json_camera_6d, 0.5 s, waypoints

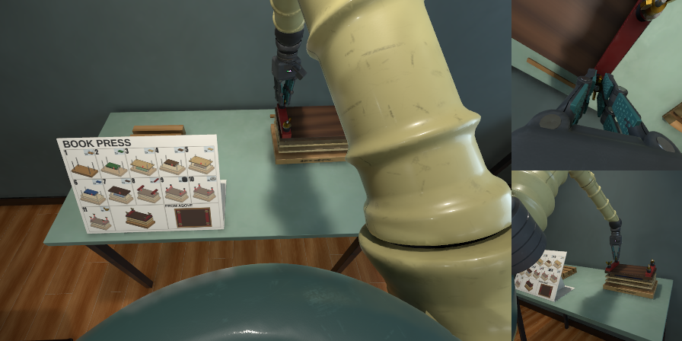R 98 -263 889, 0 62 79, -94 27 -21, 14. Head -14 52. Camera 722, 0 -62 -78
{"arm": {"position": [0.098, -0.263, 0.889], "rotation": [0.341, 0.739, -0.582, -0.940, 0.269, -0.209], "gripper": 0.014}, "head": [-0.251, 0.902]}

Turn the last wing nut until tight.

{"arm": {"position": [0.098, -0.263, 0.888], "rotation": [0.340, 0.738, -0.582, -0.940, 0.268, -0.210], "gripper": 0.054}, "head": [-0.250, 0.902]}
